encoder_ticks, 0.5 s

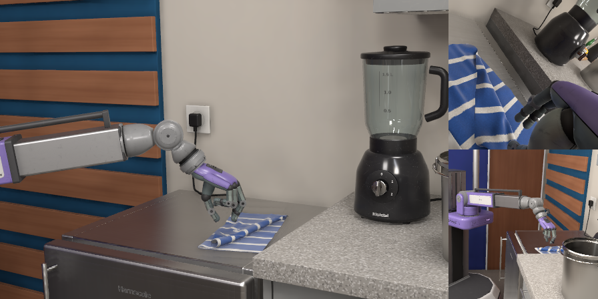R joints 10 97 211 -5 -57 8, 848 -144 911, 6 -2 -100, 95 -29 6, 25, tips 15 28 122, 24 68 123, 6 68 123, -9 31 79, -18 33 71. Torso joints 522. Camera 486 -1565 1332, 24 95 -18, 97 -25 -2
2165,3151,211,1989,1401,2140,25,15,28,122,24,68,123,6,68,123,-9,31,79,-18,33,71,522

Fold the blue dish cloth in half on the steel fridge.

2239,3140,204,2267,1404,1740,26,15,27,121,24,68,123,6,69,123,-9,31,78,-18,33,71,522
